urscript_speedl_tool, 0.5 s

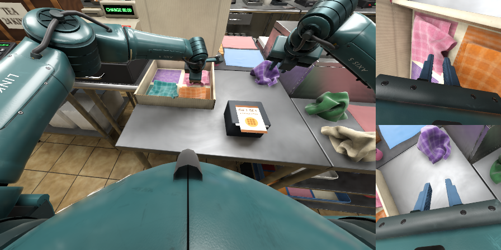R 319 223 430, 28 77 58, 90 0 -43, 30. L 39 329 544, 6 79 61, -8 62 -78, 21. Base. Head 0 52. Camera 378, 0 79 62, 100 0 0

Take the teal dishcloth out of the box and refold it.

speedl(in_tool([0.000, 0.000, 0.000, 0.00, 0.00, 0.00]), a=5) # right
rq_move(186) # right
speedl(in_tool([-0.017, 0.003, -0.069, 0.00, 0.00, 0.00]), a=5) # left
rq_move(214) # left
set_base([0.000, 0.000, 0.000])
set_head([0.00, 0.00])
